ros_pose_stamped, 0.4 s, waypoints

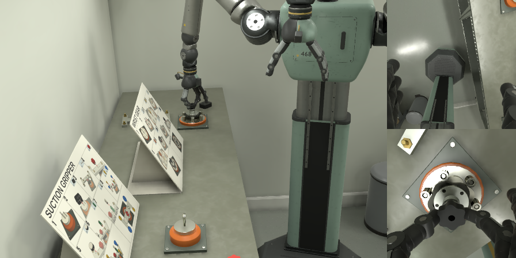R -111 -570 92, 0 0 -100, -92 40 0, 25, tips 0 -22 144, 23 78 145, 0 21 146, -23 77 145. L 482 -55 451, 0 0 -100, 0 -100 0, 126, tips 0 76 145, 23 -74 147, 0 -74 147, -23 -74 147. Base. Camera 1693 53 826, -86 -30 -41, -30 95 -5
right_pose: {position: {x: -0.1112, y: -0.5695, z: 0.0921}, orientation: {x: -0.550, y: 0.835, z: 0.000, w: 0.001}}
right_gripper: {position: 0.0249}
right_thumb: {thumb_x: 0.0000, thumb_y: -0.0219, thumb_z: 0.1445}
right_index: {index_x: 0.0230, index_y: 0.0777, index_z: 0.1453}
right_middle: {middle_x: 0.0000, middle_y: 0.0207, middle_z: 0.1462}
right_ring: {ring_x: -0.0230, ring_y: 0.0772, ring_z: 0.1455}
left_pose: {position: {x: 0.4818, y: -0.0553, z: 0.4510}, orientation: {x: -1.000, y: 0.000, z: 0.001, w: 0.001}}
left_gripper: {position: 0.1261}
left_thumb: {thumb_x: 0.0000, thumb_y: 0.0757, thumb_z: 0.1449}
left_index: {index_x: 0.0230, index_y: -0.0741, index_z: 0.1465}
left_middle: {middle_x: 0.0000, middle_y: -0.0741, middle_z: 0.1465}
left_ring: {ring_x: -0.0230, ring_y: -0.0741, ring_z: 0.1465}
base: {forward: 0.0000, left: 0.0000, turn_left: 0.000}

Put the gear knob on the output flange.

right_pose: {position: {x: -0.1099, y: -0.5670, z: 0.0921}, orientation: {x: -0.115, y: 0.993, z: 0.001, w: -0.001}}
right_gripper: {position: 0.0108}
right_thumb: {thumb_x: 0.0000, thumb_y: -0.0099, thumb_z: 0.1405}
right_index: {index_x: 0.0230, index_y: 0.0776, index_z: 0.1453}
right_middle: {middle_x: 0.0000, middle_y: 0.0027, middle_z: 0.1402}
right_ring: {ring_x: -0.0230, ring_y: 0.0779, ring_z: 0.1450}
left_pose: {position: {x: 0.4815, y: -0.0547, z: 0.4516}, orientation: {x: -1.000, y: 0.000, z: 0.001, w: 0.001}}
base: {forward: -0.0005, left: -0.0001, turn_left: 0.000}
